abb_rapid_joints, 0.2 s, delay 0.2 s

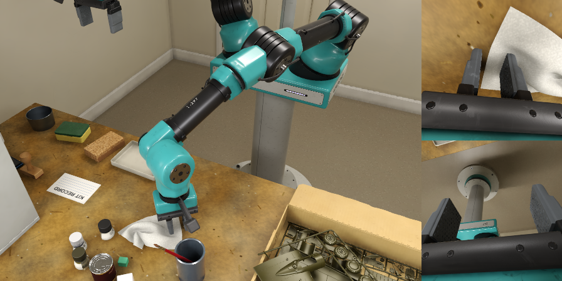R joints -9 25 89 -21 70 17, 621 -296 377, 0 0 -100, 0 -100 0, 94. L joints -13 82 40 -25 64 70, 843 65 14, 5 4 -100, 71 -70 0, 27. Camera 1291 421 729, -68 -39 -63, -49 87 -1
T_ROB_R: MoveAbsJ [-8.6,24.7,89.5,-21.1,70.3,16.6], vmax, fine, tool0;
T_ROB_R: g_MoveTo 94.0;
T_ROB_L: MoveAbsJ [-13.1,81.8,39.6,-25.1,63.6,70.2], vmax, fine, tool0;
T_ROB_L: g_MoveTo 27.4;

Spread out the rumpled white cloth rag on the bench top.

T_ROB_L: MoveAbsJ [-12.5,81.9,38.8,-21.8,66.0,67.9], vmax, fine, tool0;
T_ROB_L: g_MoveTo 26.5;
